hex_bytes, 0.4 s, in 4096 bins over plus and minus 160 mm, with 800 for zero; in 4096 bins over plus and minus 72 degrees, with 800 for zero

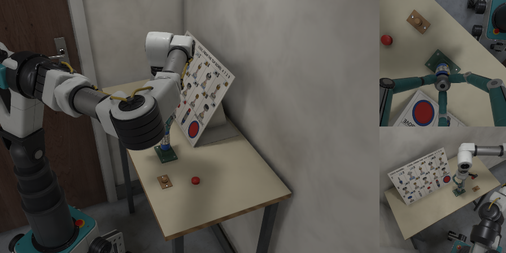R -84 749 972, 1 100 -1, -55 1 83, 22, tips 0 -18 199, 15 8 199, -15 8 199. Base. Camera 875, 0 61 79, 100 0 0

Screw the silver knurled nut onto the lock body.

800800800800800800E9C80D7608268B9861843743887854800800800
